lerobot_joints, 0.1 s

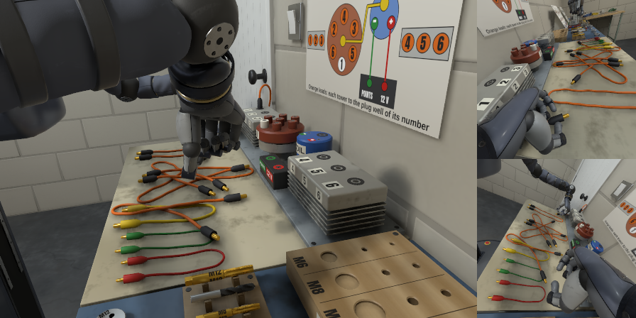R joints 35 82 -33 113 117 -74 -42, 390 -309 144, -16 6 -98, 34 94 0, 11, tips 17 28 106, 17 66 108, 6 43 74, -10 40 66, -21 39 59. L joints 36 46 -35 84 99 -82 -39, 480 230 12, -38 -21 -90, -43 90 -3, 12, tips 17 -28 107, 18 -66 108, 6 -44 74, -10 -40 66, -21 -39 60. Torso joints 705. Base. Camera 372 -721 321, 18 91 -37, 98 -21 -6
{"right_j1.pos": 35.0, "right_j2.pos": 81.7, "right_j3.pos": -32.7, "right_j4.pos": 113.3, "right_j5.pos": 116.8, "right_j6.pos": -73.7, "right_j7.pos": -42.3, "right_grip.pos": 12, "right_thumb_x.pos": 17.1, "right_thumb_y.pos": 28.3, "right_thumb_z.pos": 106.0, "right_index_x.pos": 17.3, "right_index_y.pos": 66.0, "right_index_z.pos": 108.1, "right_middle_x.pos": 6.1, "right_middle_y.pos": 43.3, "right_middle_z.pos": 73.8, "right_ring_x.pos": -9.9, "right_ring_y.pos": 40.5, "right_ring_z.pos": 66.4, "right_little_x.pos": -20.9, "right_little_y.pos": 38.7, "right_little_z.pos": 59.4, "left_j1.pos": 35.9, "left_j2.pos": 46.3, "left_j3.pos": -35.2, "left_j4.pos": 84.0, "left_j5.pos": 99.0, "left_j6.pos": -82.3, "left_j7.pos": -38.5, "left_grip.pos": 13, "left_thumb_x.pos": 17.1, "left_thumb_y.pos": -27.6, "left_thumb_z.pos": 106.6, "left_index_x.pos": 17.8, "left_index_y.pos": -65.8, "left_index_z.pos": 107.9, "left_middle_x.pos": 6.5, "left_middle_y.pos": -43.7, "left_middle_z.pos": 73.7, "left_ring_x.pos": -9.6, "left_ring_y.pos": -40.1, "left_ring_z.pos": 65.7, "left_little_x.pos": -21.3, "left_little_y.pos": -38.7, "left_little_z.pos": 59.7, "t1.pos": 705.2, "forward.pos": 0.0, "left.pos": 0.0, "turn_left.pos": 0.0}

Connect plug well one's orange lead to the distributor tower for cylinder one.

{"right_j1.pos": 35.0, "right_j2.pos": 81.7, "right_j3.pos": -32.7, "right_j4.pos": 113.3, "right_j5.pos": 116.8, "right_j6.pos": -73.7, "right_j7.pos": -42.3, "right_grip.pos": 12, "right_thumb_x.pos": 17.2, "right_thumb_y.pos": 28.1, "right_thumb_z.pos": 106.0, "right_index_x.pos": 17.0, "right_index_y.pos": 66.1, "right_index_z.pos": 108.1, "right_middle_x.pos": 6.0, "right_middle_y.pos": 43.3, "right_middle_z.pos": 73.7, "right_ring_x.pos": -9.9, "right_ring_y.pos": 40.6, "right_ring_z.pos": 66.6, "right_little_x.pos": -20.6, "right_little_y.pos": 38.7, "right_little_z.pos": 59.4, "left_j1.pos": 35.3, "left_j2.pos": 45.6, "left_j3.pos": -35.5, "left_j4.pos": 82.7, "left_j5.pos": 98.4, "left_j6.pos": -81.7, "left_j7.pos": -40.2, "left_grip.pos": 13, "left_thumb_x.pos": 17.2, "left_thumb_y.pos": -27.6, "left_thumb_z.pos": 106.6, "left_index_x.pos": 17.8, "left_index_y.pos": -65.8, "left_index_z.pos": 108.0, "left_middle_x.pos": 6.5, "left_middle_y.pos": -43.7, "left_middle_z.pos": 73.1, "left_ring_x.pos": -9.6, "left_ring_y.pos": -40.0, "left_ring_z.pos": 65.6, "left_little_x.pos": -21.1, "left_little_y.pos": -38.6, "left_little_z.pos": 59.7, "t1.pos": 705.2, "forward.pos": 0.0, "left.pos": 0.0, "turn_left.pos": 0.0}
